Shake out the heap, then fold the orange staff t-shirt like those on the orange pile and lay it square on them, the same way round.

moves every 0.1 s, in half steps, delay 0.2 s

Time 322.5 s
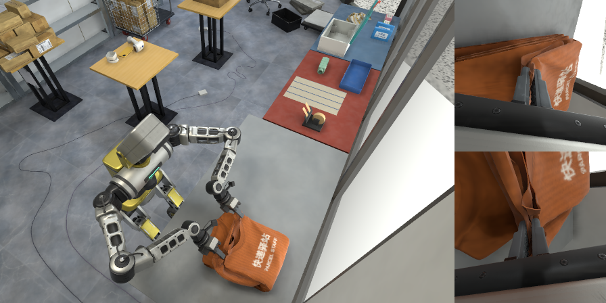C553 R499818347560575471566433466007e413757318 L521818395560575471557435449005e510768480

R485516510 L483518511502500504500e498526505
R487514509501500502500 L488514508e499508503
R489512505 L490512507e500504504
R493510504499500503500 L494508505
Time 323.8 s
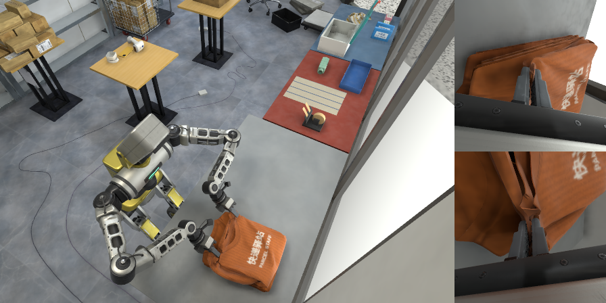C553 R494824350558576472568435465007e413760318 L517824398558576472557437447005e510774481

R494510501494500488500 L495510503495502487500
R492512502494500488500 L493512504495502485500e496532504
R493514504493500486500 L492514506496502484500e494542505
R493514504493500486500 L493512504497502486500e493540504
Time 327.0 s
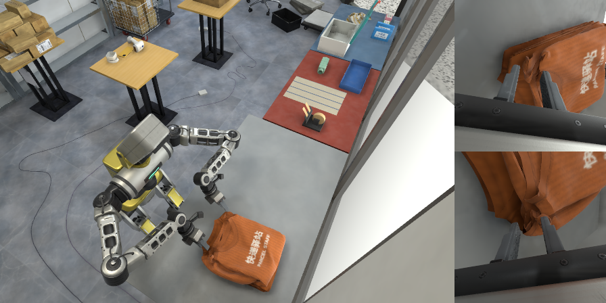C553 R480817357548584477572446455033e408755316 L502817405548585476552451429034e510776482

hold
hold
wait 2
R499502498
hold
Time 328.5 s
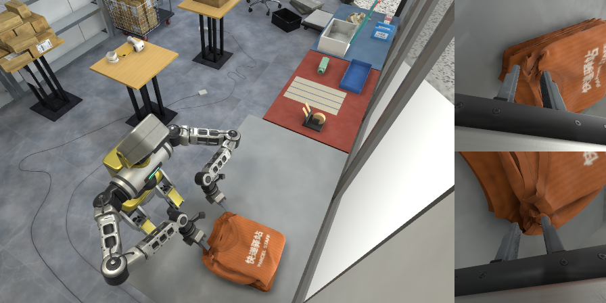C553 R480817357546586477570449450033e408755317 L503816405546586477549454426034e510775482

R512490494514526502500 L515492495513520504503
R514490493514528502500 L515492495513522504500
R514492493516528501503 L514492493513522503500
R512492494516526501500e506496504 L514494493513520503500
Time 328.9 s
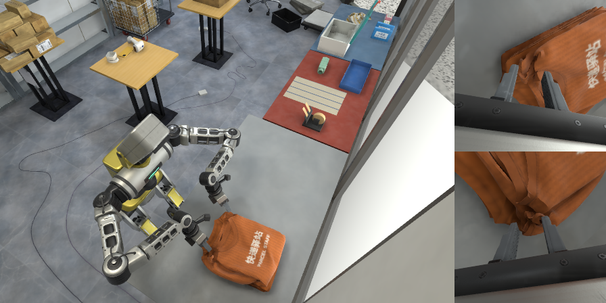C553 R483814355541589478559456432036e410755317 L506815404540589479539463416038e510772482

R512494494517526503500e506496504 L514496493513520503503
R514496493517528503500e509500504 L515496495513522503500
R514498493514528502500 L515498495513522504500
R512496494514526502500 L514498493513520504500
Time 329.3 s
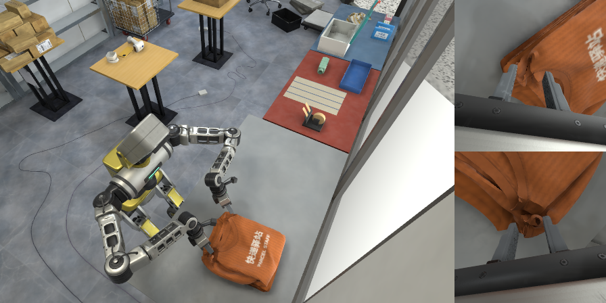C553 R486813354535592482543467416039e412755318 L509813402535592482525472407041e510770481

R512498494514526502503 L514500493511520504500
R514502493513528503500 L514500493509522504500
R514502493511530504504 L512500494509522504503
R514500493509530504500 L512500494509522504500
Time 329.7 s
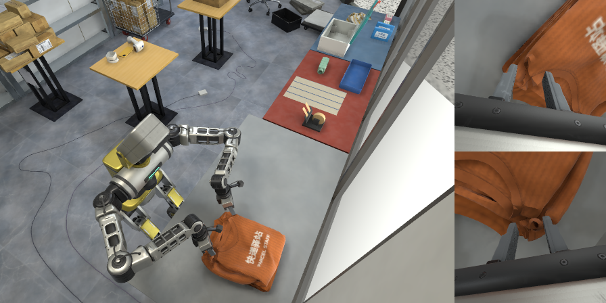C553 R489812352530594485525477406042e414756319 L513813401529594485510482402041e510769479

R512500494509530504500 L512502494509524504500
R512502492511530504500 L514502493507524505500
R512502494511528504500 L512502494507522505500
R514502493509528504500 L512502494509522504500
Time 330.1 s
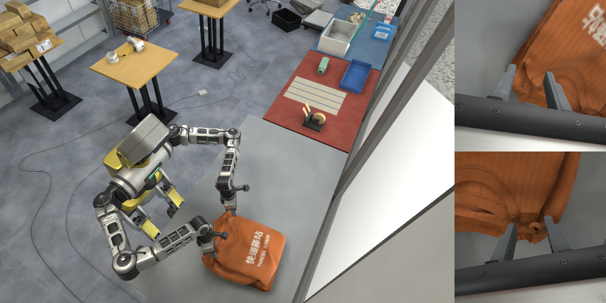C553 R492813351523596486502485401043e418757321 L516813399523596487492489401044e510769477

R514502493509530504503 L512502494509522504500
R514502493511530504500 L512502494509522504500
R513502491511528504500 L511504495509522504503
R512502492508524503500 L511504495507520505500
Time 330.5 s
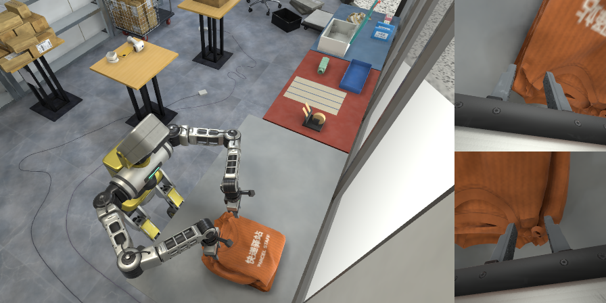C553 R495813349517598489480493402046e421758323 L518814398517598490476494403044e510768474

R511504495506522504500 L509504495506516504500
R507504496505518502500 L507502496505512502500
R506502499504512500500 L504502498503510501500
L502502499
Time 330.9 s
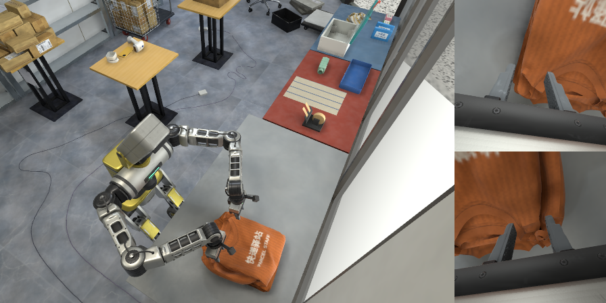C553 R498814348513599493462498407046e423759325 L521815396513599494462499407047e510768471

hold
hold
R499500498
hold
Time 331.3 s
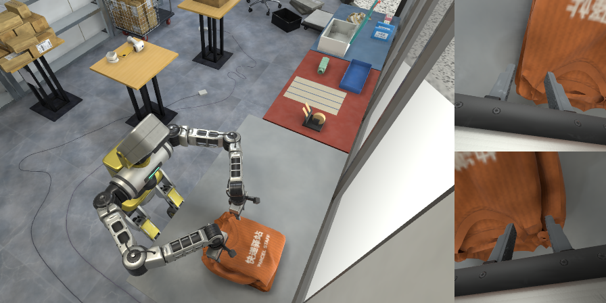C553 R498814348513599494459500409046e424759325 L521815396513599494459500409047e510768471

hold
R500506500 L500506500
R500512500 L500512500
R497518499 L500520500
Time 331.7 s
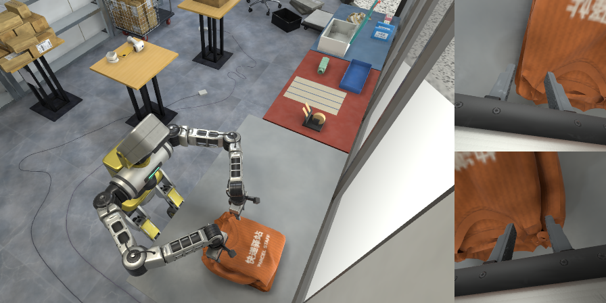C553 R498814347513599494459500409046e423759325 L521815396513599494459499409047e510768471

R497524499 L501524497
R497528499 L501528497
R497532499 L501532497
R500532500 L500534500
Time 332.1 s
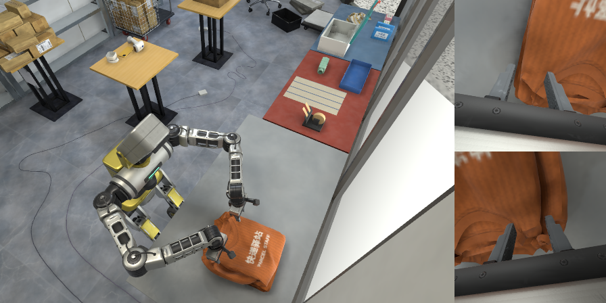C553 R497819347513599494459500409046e423762324 L521820396513599494459500409047e510771471

R500532500 L500532500
R500528500 L500528500
R500522500 L500524500
R500518500 L500518500
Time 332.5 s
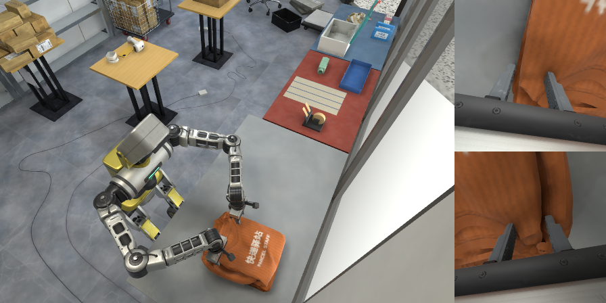C553 R497826347513599494459500409046e423765324 L521828396513599494459500409047e510774471

R500514500 L500514500
Re504494503
R500502500 Le501496497
L500506500
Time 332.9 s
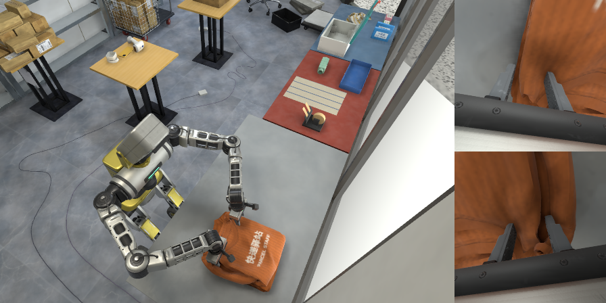C553 R497829347513599494459500409046e424765324 L521830396513599493459499409047e509775471

R500500500501500502500
hold
hold
hold
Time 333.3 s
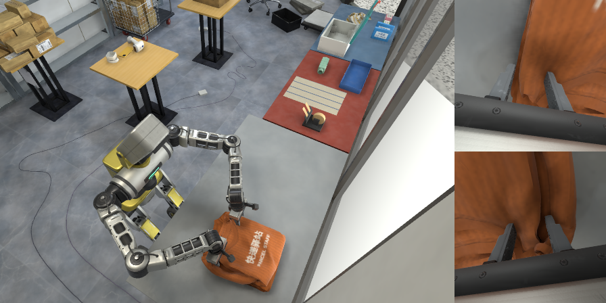C553 R497829347512599494459500409046e424765325 L521830396513599493459499409047e510774471

R499502498500500500490 L500506500503500501490
hold
hold
R502500499
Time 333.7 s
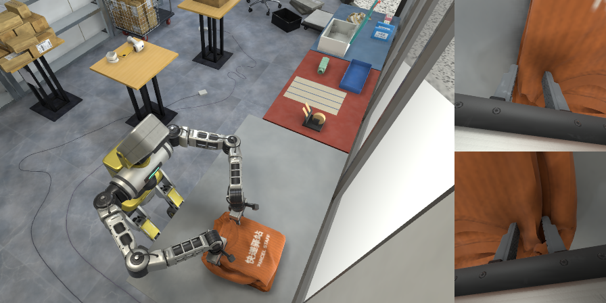C553 R497829347513599494459500409036e424765324 L521830395512599493459499409037e510774471

R502500499500500500492 L502506504502500499490
hold
R500500500500500500497
hold
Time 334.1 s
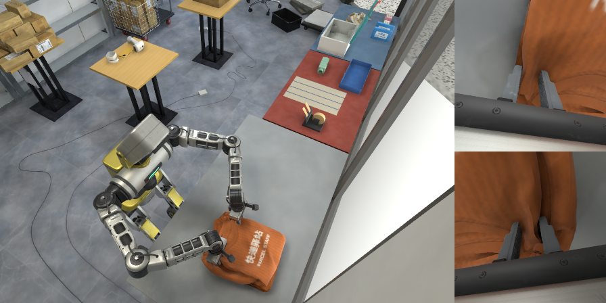C553 R497829347513599494459500409028e424765324 L521830395512599493459499409028e510774471

R500502500498500501493 L500506504502500499491
hold
R502502499500500500500
hold
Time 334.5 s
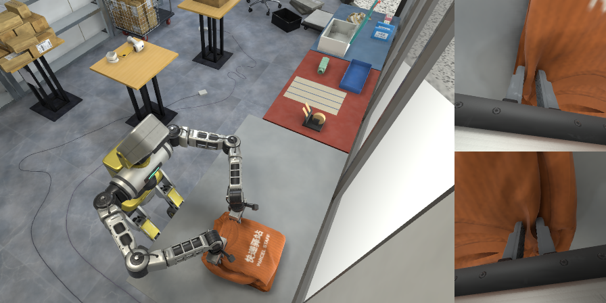C553 R497829347512599494459499409019e424765325 L521830395513599493459499409019e510774471

hold
R500500500
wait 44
R500502500500500500491 L502506504503500501490
hold
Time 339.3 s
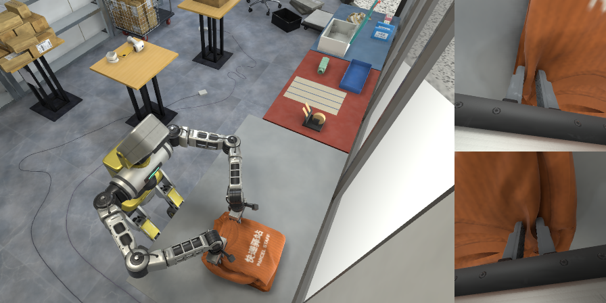C553 R497829347513599494459500409019e424765325 L521830395513599493459499409019e510774471

hold
R501502497498500501497
hold
L503508505502500499496
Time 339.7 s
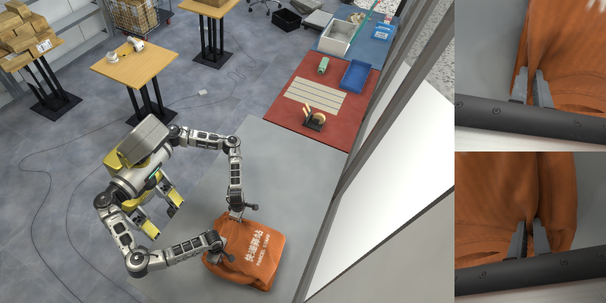C553 R497829347513599494459500409007e424765325 L521830395512599493459499409010e510774471

L503508505502500499497
L501506506503498501503
hold
R500500500500500500505 L500500500500500500497
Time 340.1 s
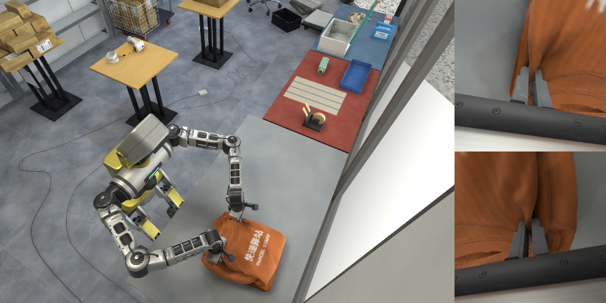C553 R497829348513599494459500409007e424765325 L521830395512599493459499409011e510774471

hold
hold
R502502499500500500497
hold
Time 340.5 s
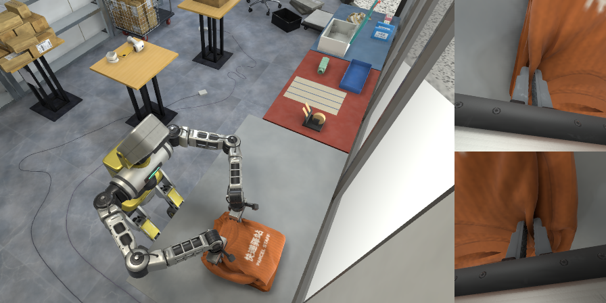C553 R497829348513599494459500409012e424765325 L521829395512599492459498409007e510774471

hold
R497498499498500501495 L501500502
R495494498498500501495 L499498503
R494490496 L498494505
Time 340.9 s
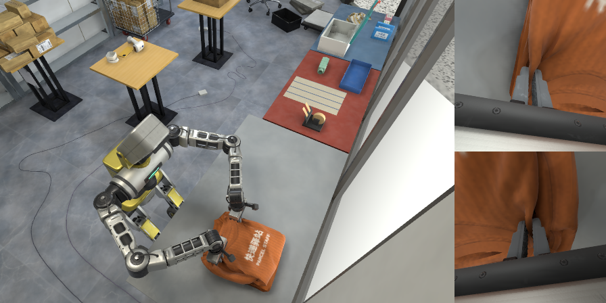C553 R498829348513599494459500409005e424765325 L521829395512599492459498409008e510774471

R492486497 L496492506
R491484500 L496488506503500501500
R491482500500500500490 L496486509504500500500
R490482498 L496488506
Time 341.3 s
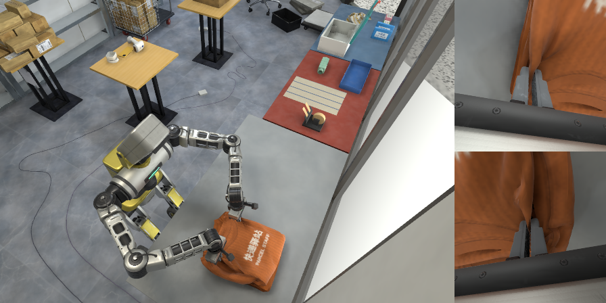C553 R496826348513599494460500409004e423763324 L520828396512599493459498409007e510773472

R492484497 L498490505
R494488496 L498492505
R495492498499502503500 L499494507
hold
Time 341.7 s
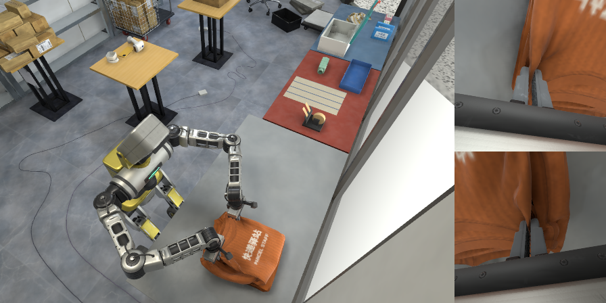C553 R494823348513599494460500408004e421762323 L519825396512599494459499409008e510772472

R499498498
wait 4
R496498497 L500498504
R493496499 L498496505
R488494499 L496494504
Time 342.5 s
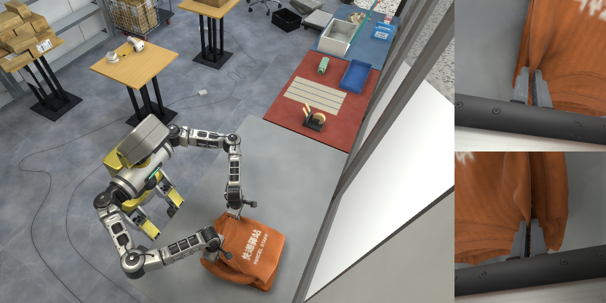C553 R494822348512599494459500409004e421762323 L518825397512599494459499409008e510772472

R487492500 L492492506
R484492499 L490492507
R482494500 L490494507
R482496500 L489496505
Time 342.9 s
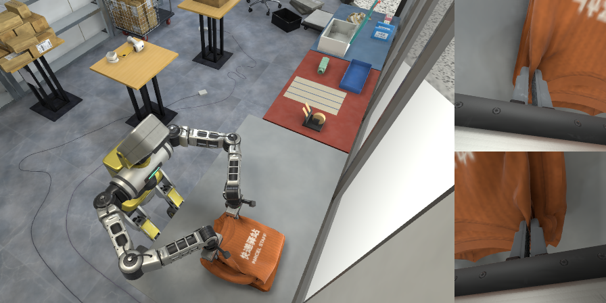C553 R491821349512599494459500409004e419761322 L516824397512599494459499409008e510772473

R482498500 L490498507
R479500499 L488500508
R481502498 L488502508
R484502499 L492504506
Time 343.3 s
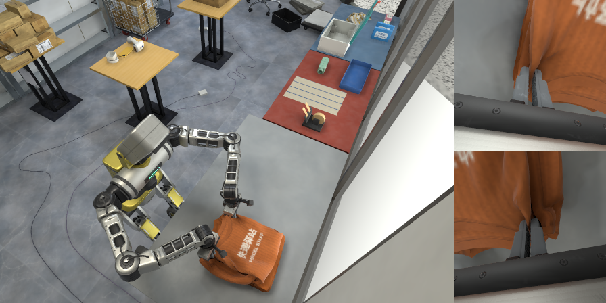C553 R488821349512599494459500409004e417761320 L513823398512599493459499409008e510772474

R484502499 L494506505
R487504497 L496506506
R492502497 L496504506
hold
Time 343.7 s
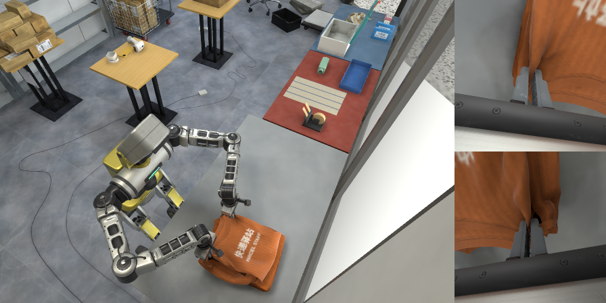C553 R485821350512599494459500409004e415761319 L511824398512599493458499409008e510772474

R496500496
hold
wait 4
R499506498 L504506504
R502514499 L505512506
